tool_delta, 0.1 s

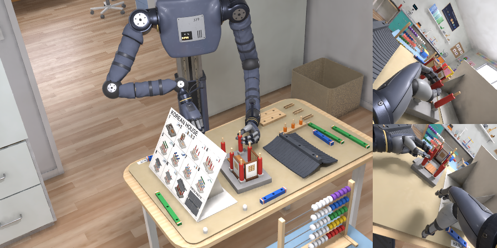R -56 1161 1726, 0 100 0, 44 0 -90, 96, tips 15 -12 123, 21 106 124, 4 106 125, -13 107 122, -28 104 102. L 140 1146 1603, -76 -2 -65, -65 0 76, 15, tips 14 -32 125, 24 -62 125, 6 -62 125, -10 -43 57, -22 -41 53. Base. Camera 1263, -5 55 84, 100 9 0

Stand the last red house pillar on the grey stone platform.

R500500500t500500500m500500500r500500500 L499500500500500500485t501493498i499504499m500503499r500501500l500500500 B500500500
